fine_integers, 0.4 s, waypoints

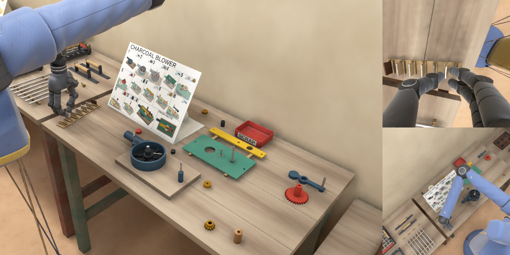R 427 242 60, 0 0 -100, -95 -32 0, 8, tips 0 -16 177, 15 15 178, -15 15 178. Base. Camera -60 -1086 889, 55 62 -56, 76 -65 4
42707,24208,5991,25538,-18271,-9,811,0,-1569,17661,1517,1498,17821,-1517,1485,17795,0,0,0

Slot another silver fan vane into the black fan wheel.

42731,24058,6009,25676,-18105,-15,840,0,-1518,17659,1517,1487,17825,-1517,1477,17790,-2,0,-3
